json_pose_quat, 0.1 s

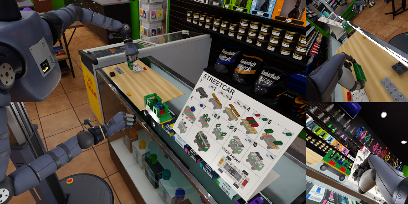R 451 -48 73, 78 37 -50, 45 21 87, 0, tips 21 43 81, 18 44 123, 6 43 74, -10 40 66, -22 39 60. L 394 522 85, 0 1 -100, -39 92 0, 39, tips 15 -10 124, 16 -83 126, 6 -45 63, -10 -42 56, -22 -42 51. Base. Camera 511 -748 674, 2 82 -58, 100 -3 0
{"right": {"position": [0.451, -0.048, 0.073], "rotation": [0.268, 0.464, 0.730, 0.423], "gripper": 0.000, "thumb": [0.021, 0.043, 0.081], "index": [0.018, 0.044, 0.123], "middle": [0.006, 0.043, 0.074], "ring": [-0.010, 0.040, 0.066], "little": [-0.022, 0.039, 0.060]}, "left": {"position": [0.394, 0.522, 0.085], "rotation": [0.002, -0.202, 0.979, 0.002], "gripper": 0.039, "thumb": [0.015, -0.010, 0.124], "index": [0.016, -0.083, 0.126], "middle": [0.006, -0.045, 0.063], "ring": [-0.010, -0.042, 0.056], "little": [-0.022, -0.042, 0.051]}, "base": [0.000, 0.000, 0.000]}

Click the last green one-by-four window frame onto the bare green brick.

{"right": {"thumb": [0.021, 0.045, 0.080], "index": [0.018, 0.045, 0.123]}, "left": {"rotation": [0.001, -0.201, 0.980, 0.002], "gripper": 0.024, "thumb": [0.016, -0.028, 0.122], "index": [0.017, -0.064, 0.123], "middle": [0.006, -0.044, 0.064], "ring": [-0.011, -0.042, 0.056]}}
